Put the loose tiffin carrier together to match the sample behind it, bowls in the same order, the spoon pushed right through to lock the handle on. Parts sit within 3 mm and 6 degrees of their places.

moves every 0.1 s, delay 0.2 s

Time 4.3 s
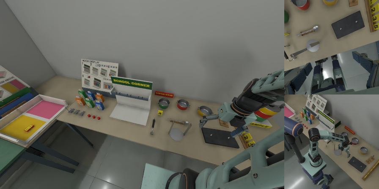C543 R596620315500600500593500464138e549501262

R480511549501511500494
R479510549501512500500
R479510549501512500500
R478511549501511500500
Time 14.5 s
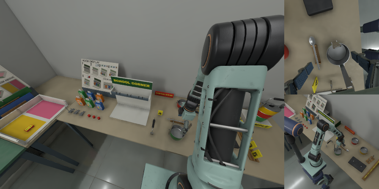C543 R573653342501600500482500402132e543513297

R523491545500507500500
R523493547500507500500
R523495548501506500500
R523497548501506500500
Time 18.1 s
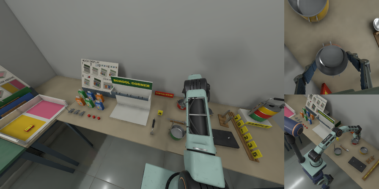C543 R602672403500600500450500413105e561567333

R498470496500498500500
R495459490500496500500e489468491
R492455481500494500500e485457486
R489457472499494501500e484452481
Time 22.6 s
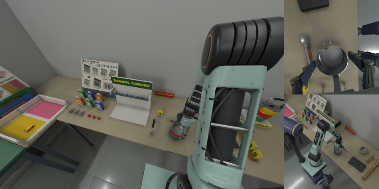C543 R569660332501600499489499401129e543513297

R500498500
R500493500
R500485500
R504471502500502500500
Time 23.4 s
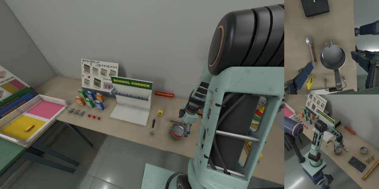C543 R571648334501600500487500401132e541508288

R543482527500507500500
R546487529500507500500
R546492529500507500500
R545499529500507500500
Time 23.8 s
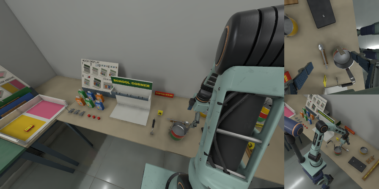C543 R589636345500600499475499403132e547511294

R545504530501507499500
R544508530501507499500
R546510530501507499500
R546512530501507499500
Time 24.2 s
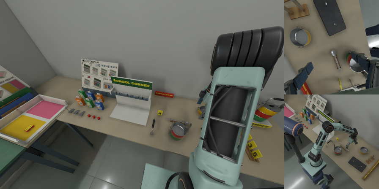C543 R609636358500600499464499407132e556522307

R544514530501507499500
R543517529501506499500
R541521527502507500500
R538526524502507500500
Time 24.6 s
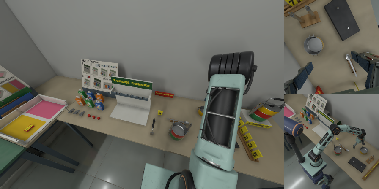C543 R626640369500600498456498410132e566535316

R532529521502506499500
R524529517501506499500
R516526511501505499500
R508520506501503499500
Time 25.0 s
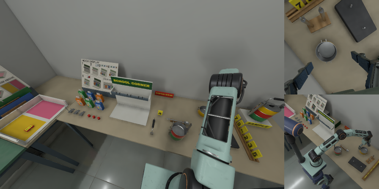C543 R642651379499600499447498415132e580556322

R502512503
R500505502501501499500
hold
hold
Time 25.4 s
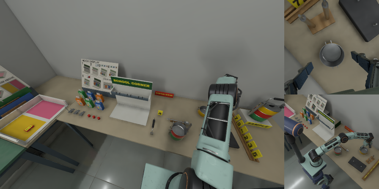C543 R646659382500600499443499418132e585566323

hold
R500507499
R500515499500500500489
R500523499
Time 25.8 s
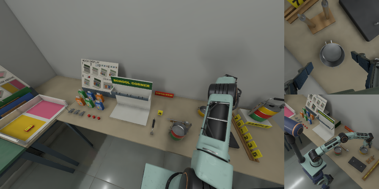C543 R646660382500600499443500418132e585566324

R500526499
R500522499
R500514500
R500505500501500500500
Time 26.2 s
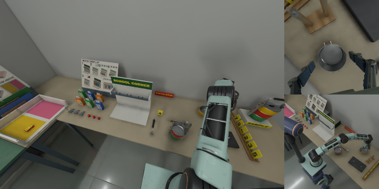C543 R646668382500600499443499418121e585570324

hold
hold
R500500501500500500472
hold
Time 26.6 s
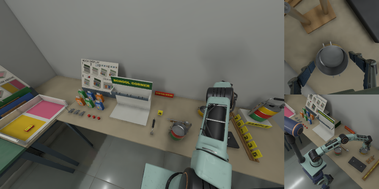C543 R646672382500600500443500418121e586572325

hold
hold
hold
hold
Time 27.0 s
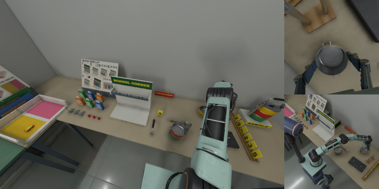C543 R646672382500600500443500418106e586572325

R500499500
R500494500
R499485500
R496471498500497500500
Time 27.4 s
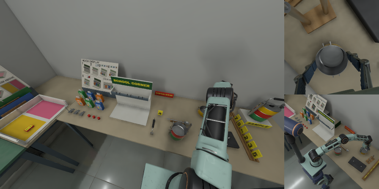C543 R646672382500600500443500418105e586572324

R490461494500495500500
R480457488500494500500
R472459483499493500500
R468462479499493500500e468451489
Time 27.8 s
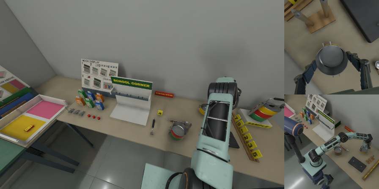C543 R644661381500600500446500416105e583562323

R466464476499493501500
R464467474499493501500
R464469474498493501500
R462473475498493501500
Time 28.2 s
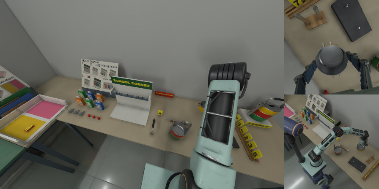C543 R629642371501600501456501410105e566534315

R461476476499493500500
R460479475499493500500
R458481473499493501500
R458485472499494501500
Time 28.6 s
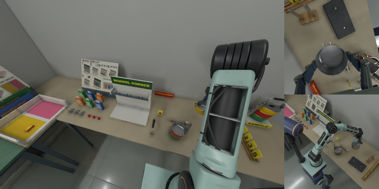C543 R615632361501600501465501406105e557522306

R457489472499494501500
R456493472498493501500
R456496472499493500500
R457499473499494500500
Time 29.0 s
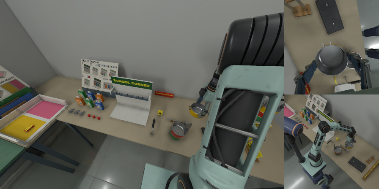C543 R596626350500600501474501403105e547510291

R459502476499494501500
R465503481499495501500
R472501485499496501500
R482500489499497501500
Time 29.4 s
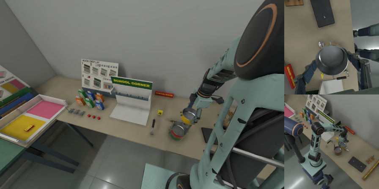C543 R576625337501600500485500401105e541503273

R489500493
R495500498500499500500
hold
hold
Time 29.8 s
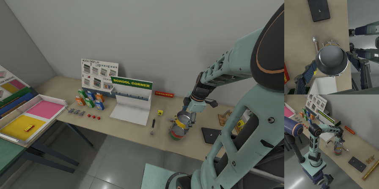C543 R569626333500600500488500401105e541502269

R500500500
R500501499
R500505498
R501511497
R500522498
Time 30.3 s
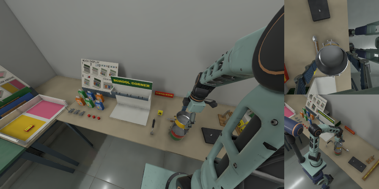C543 R568626333500600500489500401105e541502270

R500531499
R500534500
R501532500
R500526500
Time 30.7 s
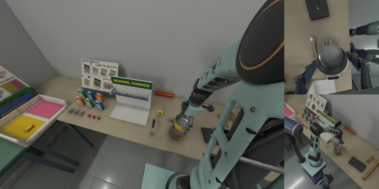C543 R568635332500600499489499401105e541503276

R499519500
R499511500
R500507500
hold
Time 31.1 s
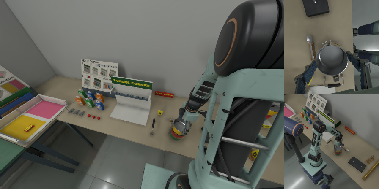C543 R568647332500600500489500401105e541507286

R500501500
hold
hold
R500500500500500500527
hold
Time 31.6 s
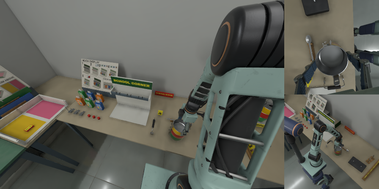C543 R568649332500600500489500401105e541508288

hold
hold
hold
hold
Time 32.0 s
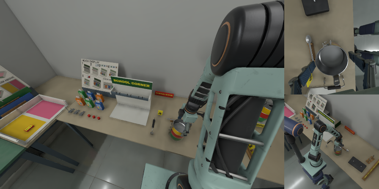C543 R568649332500600500489500401132e541508288

R500497500
R500491500
R500481499
R499469498
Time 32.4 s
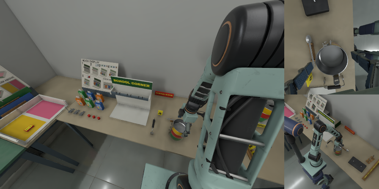C543 R568648332500600500489500401132e541508287

R497461494
R496457489
R496458484
R496462481
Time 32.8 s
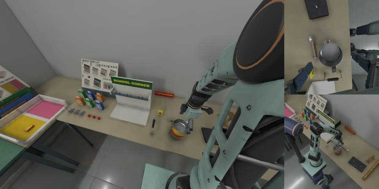C543 R567631330501600500489501401132e541502270

R496469481
R496475485
R496481490
R497488494
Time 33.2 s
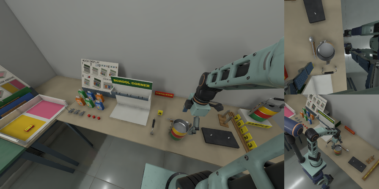C543 R566618323501600501489501401132e544499254

R498494497
R499498499
hold
hold
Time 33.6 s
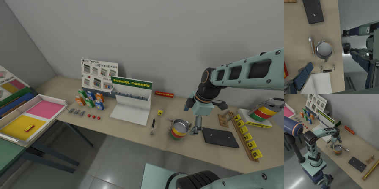C543 R565614321501600500489500401132e545499247

B500501500
B501504500
B502507500
B503511500
B503515500
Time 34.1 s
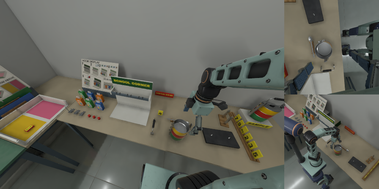C543 R565614321500600500489500401132e545499247

B504519500
B506523500
B507526500
B507528500
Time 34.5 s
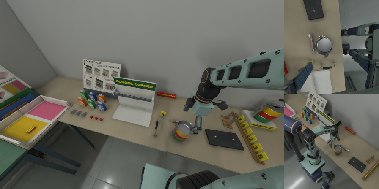C543 R565614321500600500489500401132e546499247

B507530500
B508533500
B509535500
B509536500
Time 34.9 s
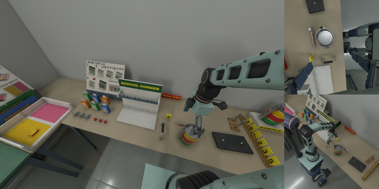C543 R565614321500600500489500401132e546499246

B509537500
B509538500
B510539500
B510539500
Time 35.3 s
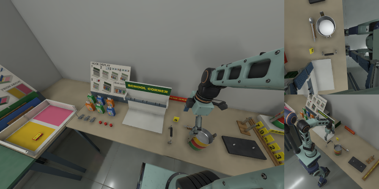C543 R565614321500600500489500401132e545499247

B509537500
B509537500
B509536500
B508535500
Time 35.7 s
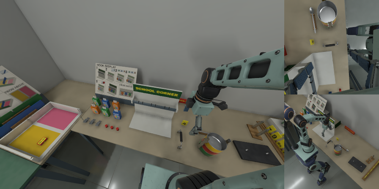C543 R565614321500600500489500401132e545499247

B508532500
B507530500
B507527500
B506524500
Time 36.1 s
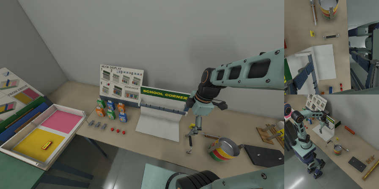C543 R565614321501600500489500401132e546499246

B505521499
B504518499
B504515500
B503511501
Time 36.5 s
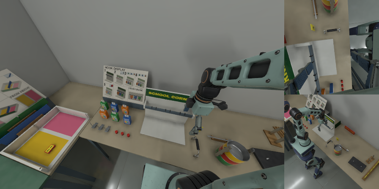C543 R565614321501600500489500401132e545499247

B502507500
hold
hold
hold
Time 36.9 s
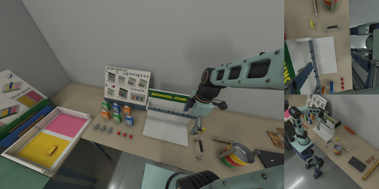C543 R565614321501600500489500401132e545499247

R499494504
R496486509
R493474517
R490465522500499500500
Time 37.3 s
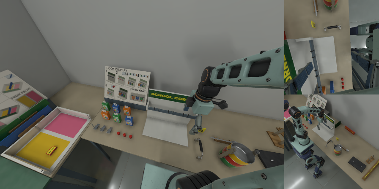C543 R564612322500600500489500401132e545499247

R489460528
R490460531500499500460
R491465539500499500460
R493471546500499500460
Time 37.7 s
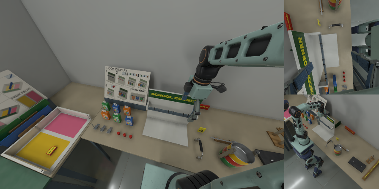C543 R560597332501600500490500401132e544499249

R495478553500499500460
R497483554500499501460
R496490556500500501460
R495497556501500500473
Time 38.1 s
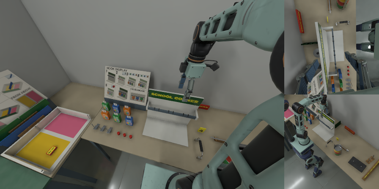C543 R557584355500600499491499400083e539502270

R492506555501499500500
R490514552
R492528544501499500500
R493540533
